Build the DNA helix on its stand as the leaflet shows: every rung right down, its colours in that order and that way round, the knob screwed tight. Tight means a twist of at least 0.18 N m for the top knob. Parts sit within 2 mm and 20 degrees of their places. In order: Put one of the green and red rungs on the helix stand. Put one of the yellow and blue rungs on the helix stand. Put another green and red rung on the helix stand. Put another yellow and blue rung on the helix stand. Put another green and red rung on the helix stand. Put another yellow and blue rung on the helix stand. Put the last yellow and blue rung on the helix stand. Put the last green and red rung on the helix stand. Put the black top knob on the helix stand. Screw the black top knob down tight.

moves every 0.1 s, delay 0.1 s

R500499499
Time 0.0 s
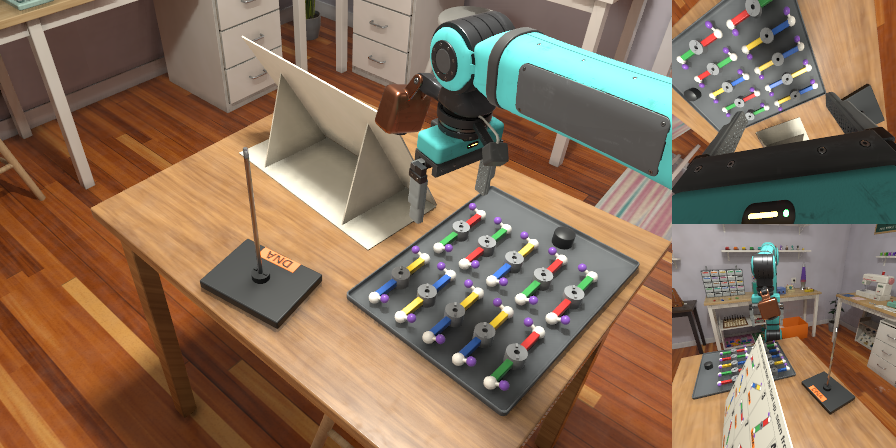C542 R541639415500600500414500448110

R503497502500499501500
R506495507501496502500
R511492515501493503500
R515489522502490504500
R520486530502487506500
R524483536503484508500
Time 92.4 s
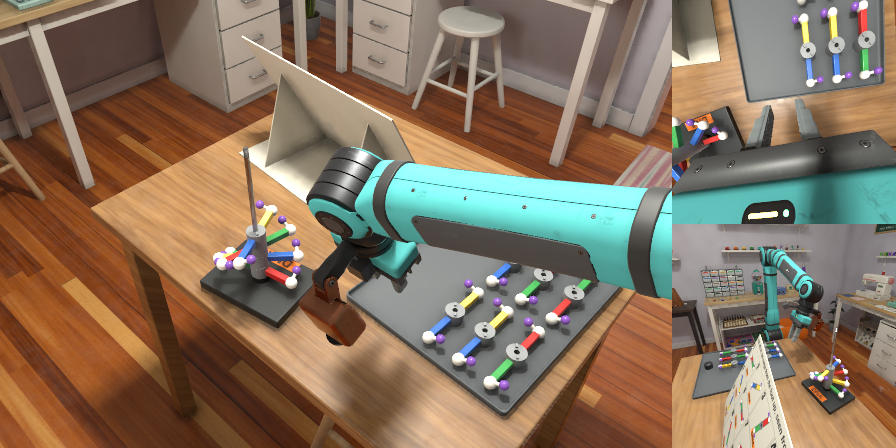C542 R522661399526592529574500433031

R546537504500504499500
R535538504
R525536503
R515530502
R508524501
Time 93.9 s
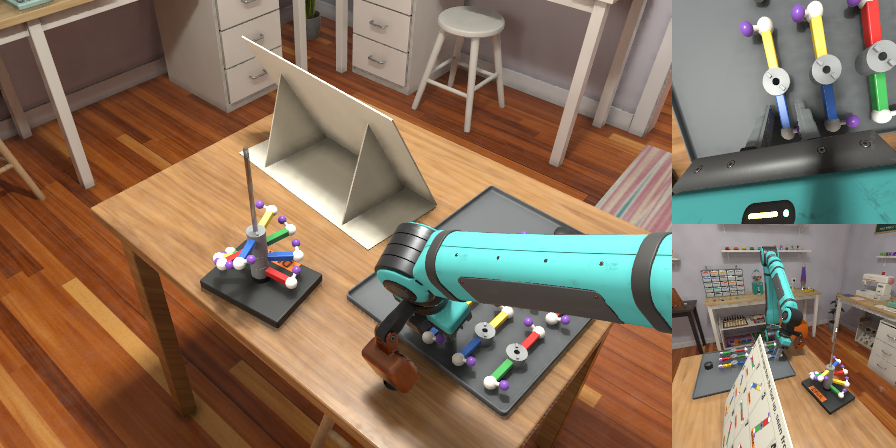C542 R542691401529592527570500428031

hold
hold
hold
R501499499
hold
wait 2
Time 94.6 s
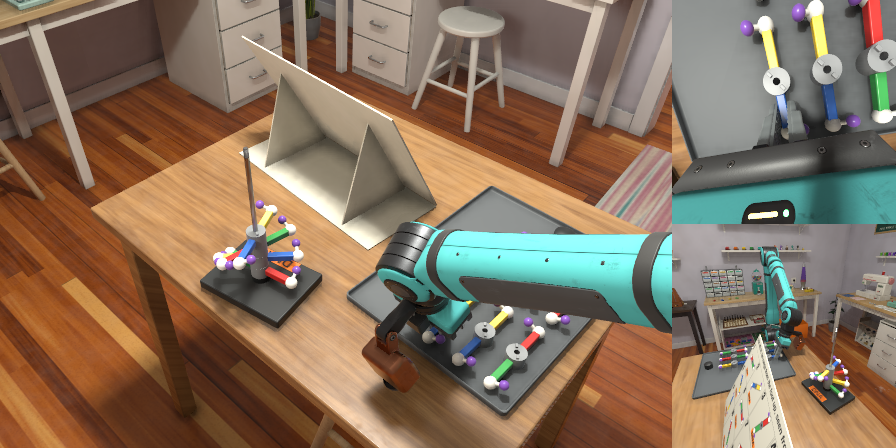C542 R542691401528592527570500428011

hold
hold
R500499499
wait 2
R500494500
R500488500
R500479500
R499473500
R497465500
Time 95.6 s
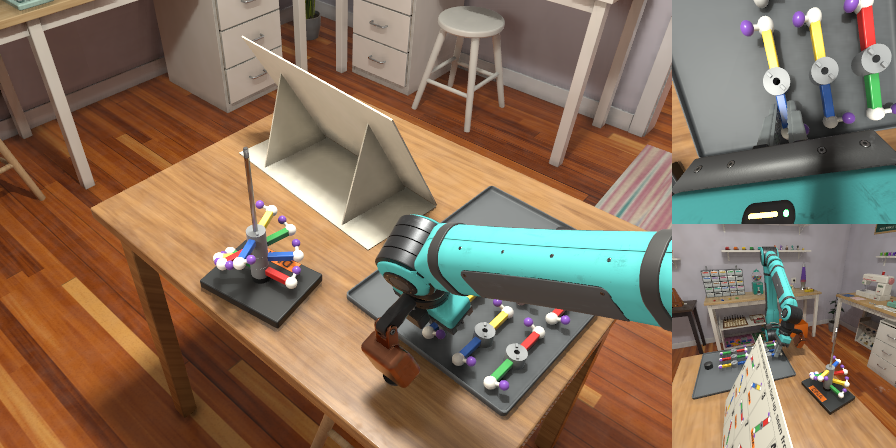C542 R542687401528592527570500428011

R495458500
R491450500
R487445501500499499500
R482442501500497499500
R478442501500495499500
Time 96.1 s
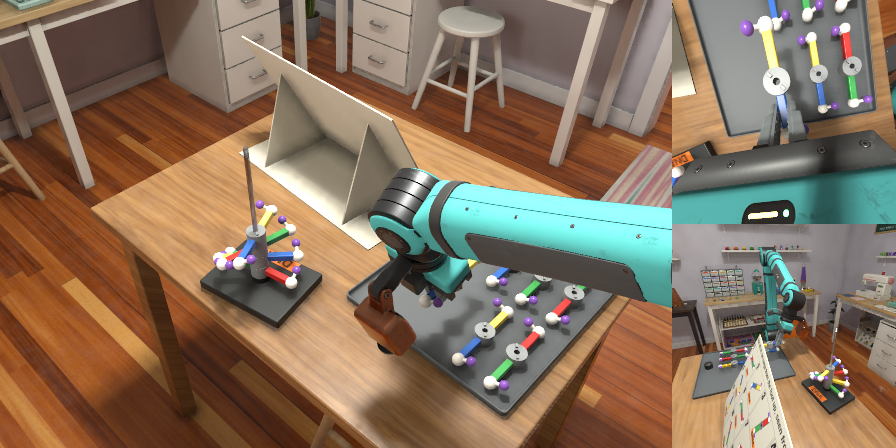C542 R538668401528592527570500429011

R474443501500492500500
R471445502500490500500
R467447503501487500500
R464449504501485500500
R461452505500482500500
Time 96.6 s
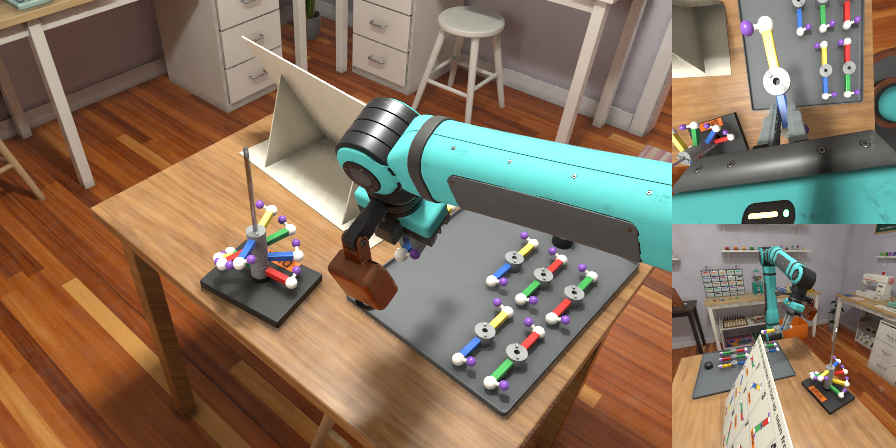C542 R526644402524592531579500439011

R459455506500480500500
R457459508500479500500
R457463509501478501500
R458469511500478501500
R460473511500478501500
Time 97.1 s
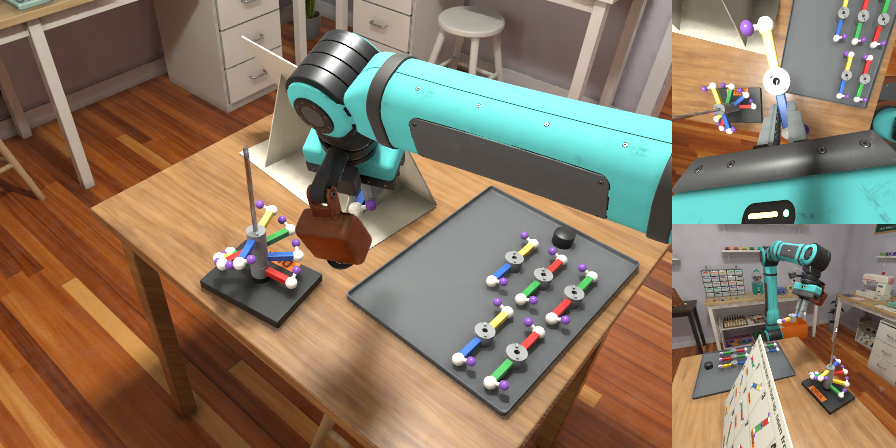C542 R508626406514592537594500466011

R461477511500478500500
R462480512501478500500
R463483512501478500500
R464485512501478501500
R464488513501478501500
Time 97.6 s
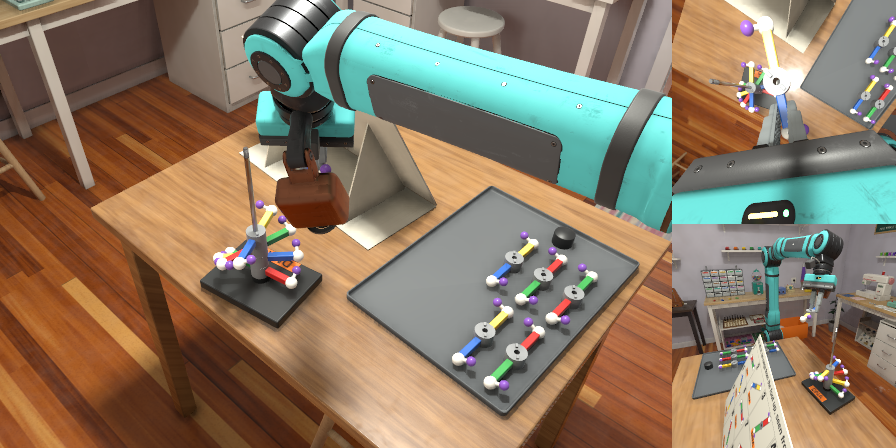C542 R490618411501592539600499498011

R465491513500478501500
R467495513500480500500
R470498512500483501500
R474504511501487501500
R477509509501491501500
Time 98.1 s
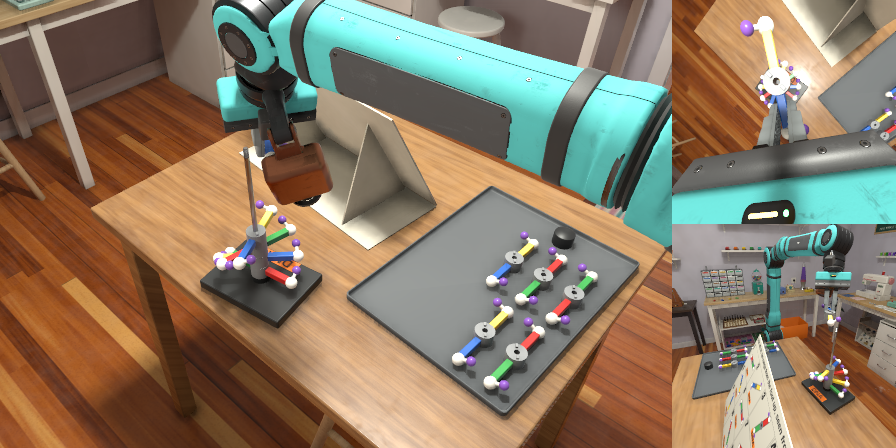C542 R476615417489592538596500527011

R485511506500495500500
R492510503500498500500
R498507501
R500504500
hold
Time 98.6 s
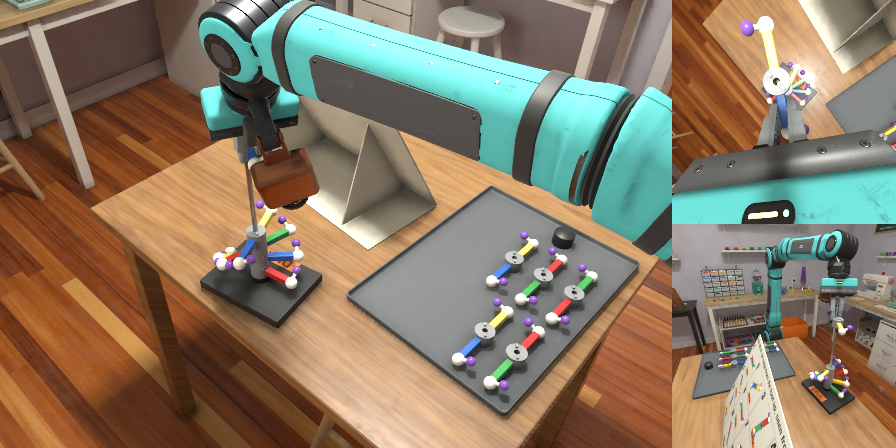C542 R470620419487592537594500533011

R501500500
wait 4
R502498499
hold
hold
R503499500
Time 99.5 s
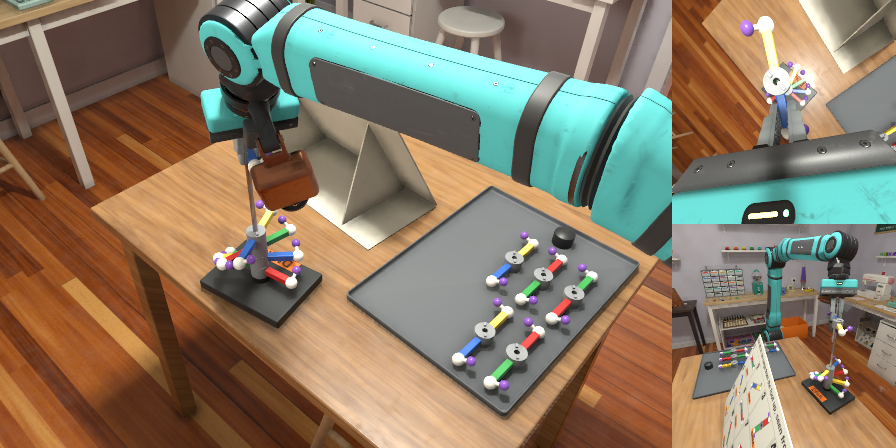C542 R470620419487592537594500533011

R503500500
R503502500
R502503500
R502505500
R501505500
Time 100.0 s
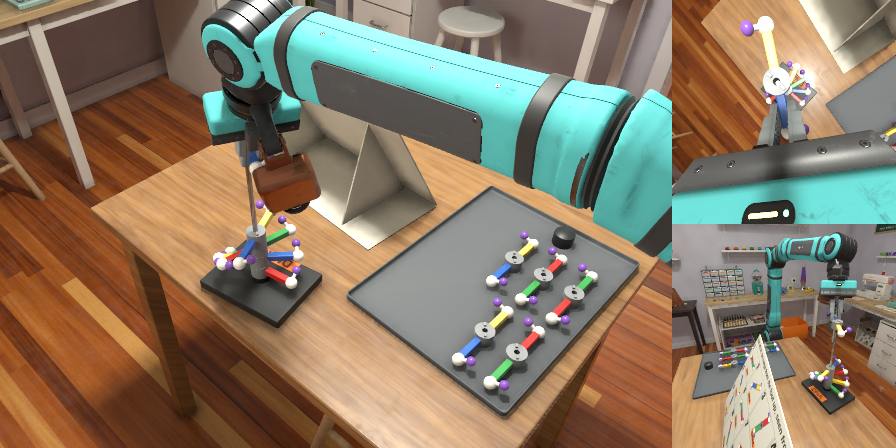C542 R470621419487592537594500533011

R502505500500500500500
R502504500
R502502500
R502501500
hold
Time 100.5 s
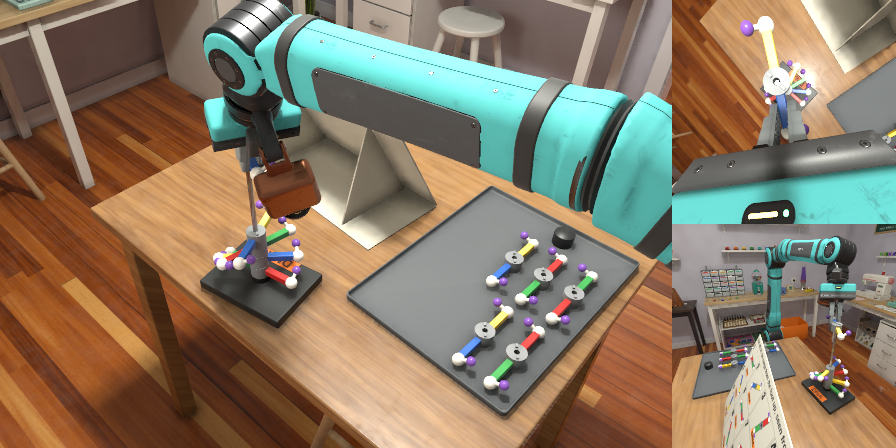C542 R470623420486592537594500534011

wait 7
R501499500
R501500500
R501501500
R501502500
R501502499
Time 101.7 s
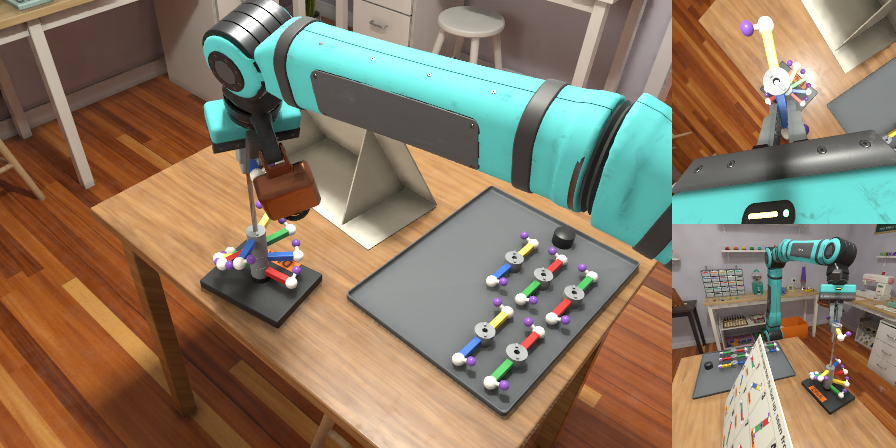C542 R470624420487592537594500533011

R501502499
R502502499
R502502500
hold
hold
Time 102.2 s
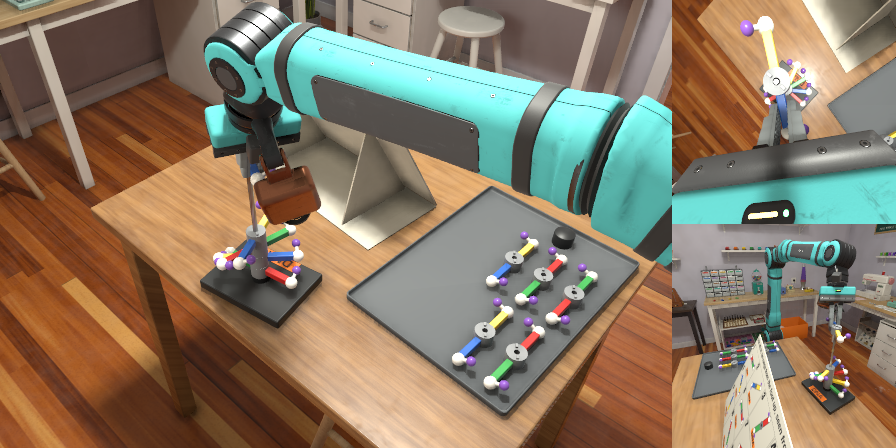C542 R470626420487592537594500534011

hold
R501501500
R501503500
R501506500
R501507499
R501511499
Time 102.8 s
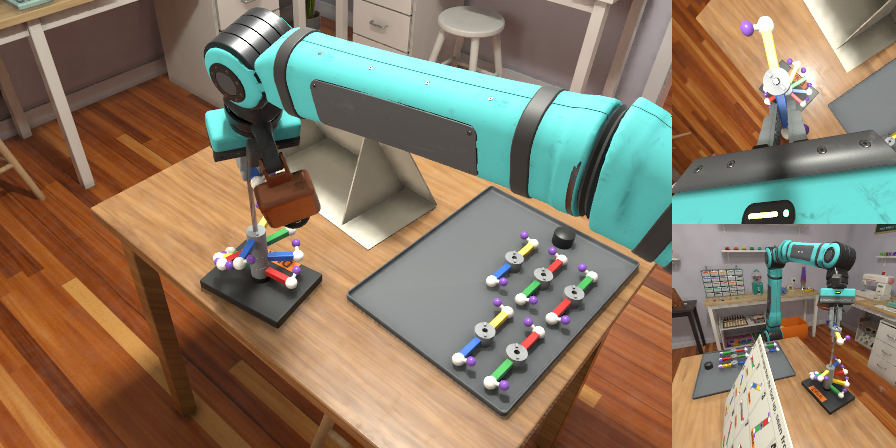C542 R470628420487592537594500533011

R501515499
R502522500
R502527500
R502533499
R501537499
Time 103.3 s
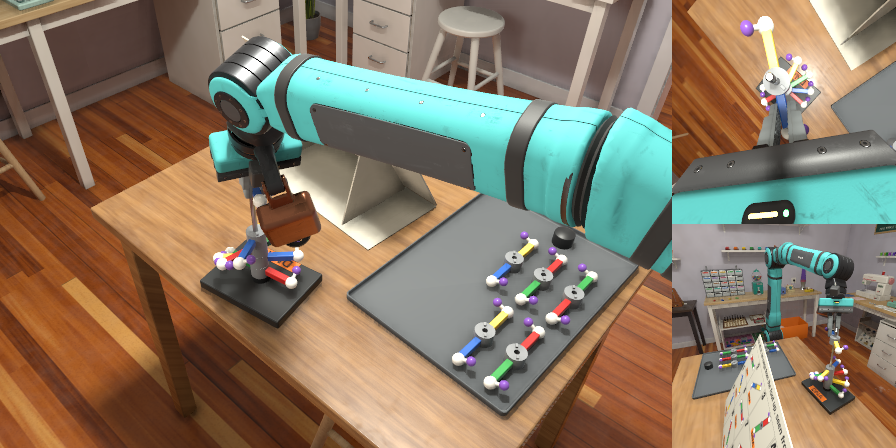C542 R470637420487592537594500533011

R501539500
R501538500
R502534500
R502529499
R502522499
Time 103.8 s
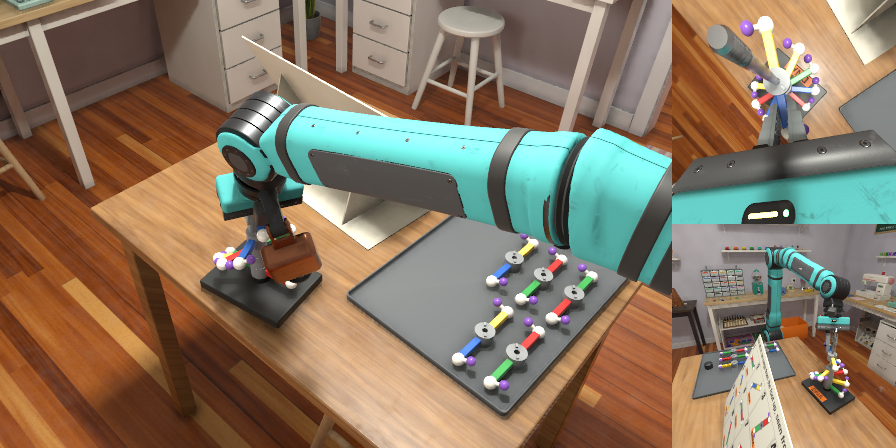C542 R470652420487592537594500533011

R501515499
R501508500
hold
hold
hold
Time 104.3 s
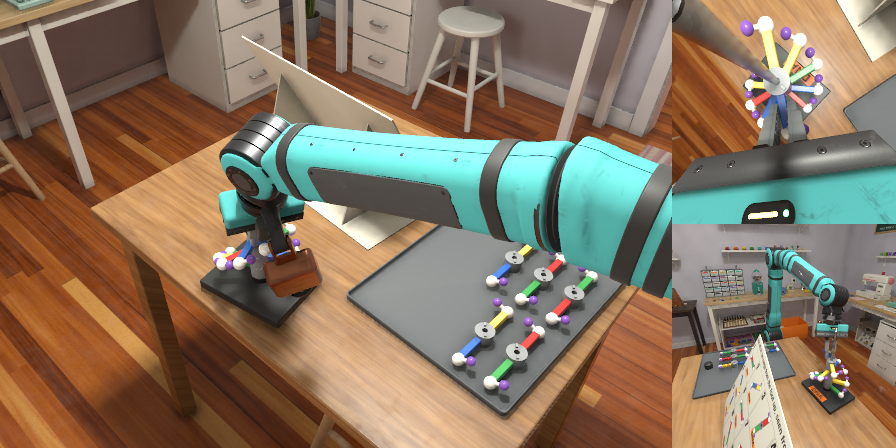C542 R470659420487592537594500533011

R501500499
R501502499
R501504500
R501503500
R501502500
hold
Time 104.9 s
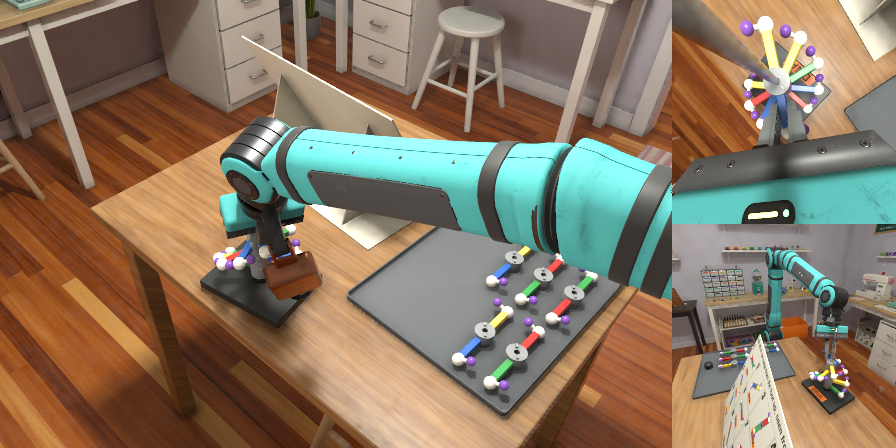C542 R470660420487592537594500533011

hold
R501500500500500500520
hold
hold
hold
